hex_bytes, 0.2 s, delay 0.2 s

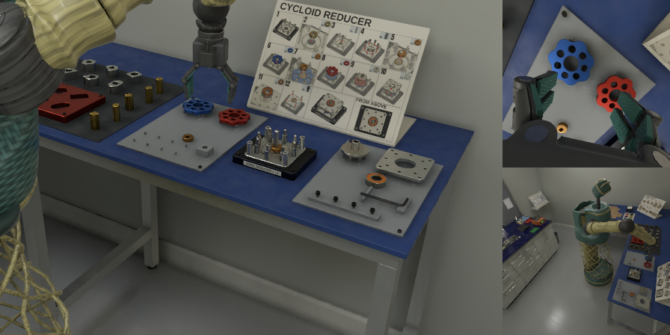R -75 656 1502, 0 100 0, 99 0 -16, 96. Base. Camera 722, 2 50 87, 100 -5 0

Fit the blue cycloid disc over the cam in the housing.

87676C8C180A7F681A228800800800
